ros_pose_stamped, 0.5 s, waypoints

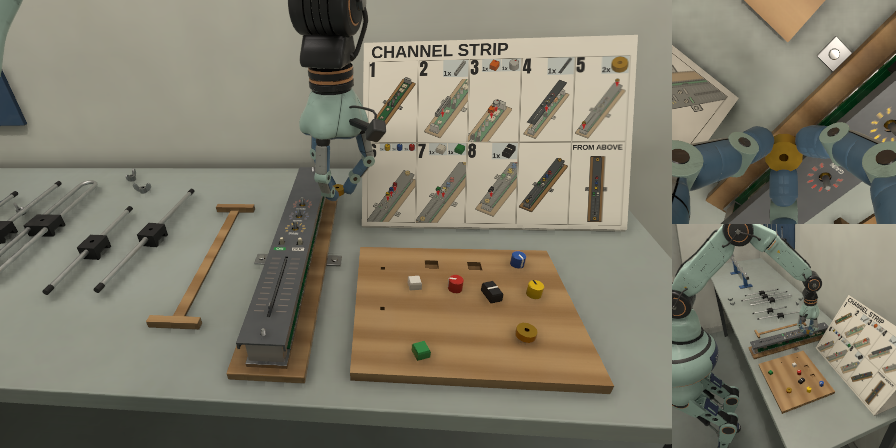R 524 6 82, 0 -1 -100, -49 87 0, 17, tips 0 -16 147, 14 9 147, -15 8 147. Base. Camera -7 -226 404, 76 34 -56, 38 -92 -5
pose: {position: {x: 0.5241, y: 0.0064, z: 0.0821}, orientation: {x: 0.254, y: -0.967, z: 0.003, w: 0.002}}
gripper: {position: 0.0171}
thumb: {thumb_x: 0.0000, thumb_y: -0.0159, thumb_z: 0.1466}
index: {index_x: 0.0144, index_y: 0.0086, index_z: 0.1466}
middle: {middle_x: -0.0149, middle_y: 0.0084, middle_z: 0.1467}
base: {forward: 0.0000, left: 0.0000, turn_left: 0.000}

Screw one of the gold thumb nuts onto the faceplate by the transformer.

pose: {position: {x: 0.5887, y: 0.0659, z: 0.0823}, orientation: {x: 0.242, y: -0.970, z: 0.000, w: 0.002}}
gripper: {position: 0.0026}
thumb: {thumb_x: 0.0000, thumb_y: -0.0078, thumb_z: 0.1428}
index: {index_x: 0.0041, index_y: 0.0020, index_z: 0.1416}
middle: {middle_x: -0.0047, middle_y: 0.0016, middle_z: 0.1417}
